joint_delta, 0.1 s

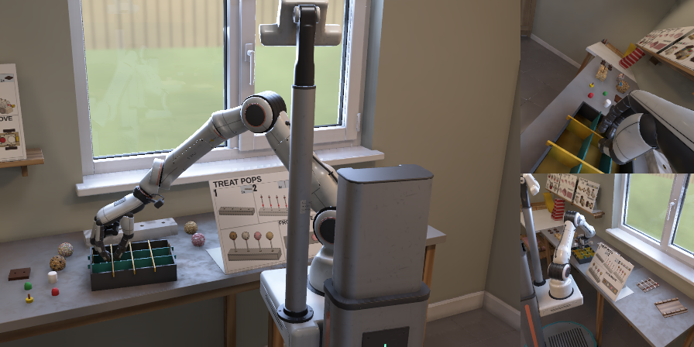R joints -48 34 95 54 37 -102, 417 594 69, 0 12 -99, -1 99 12, 9, tips 21 52 176, 34 82 178, 9 82 178, -14 59 86, -31 56 78. Torso joints 481. Base. Camera -1197 548 832, 92 -24 -30, -25 -97 2

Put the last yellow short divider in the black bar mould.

Rt500500500i500500500m500499500r499501505l501499505
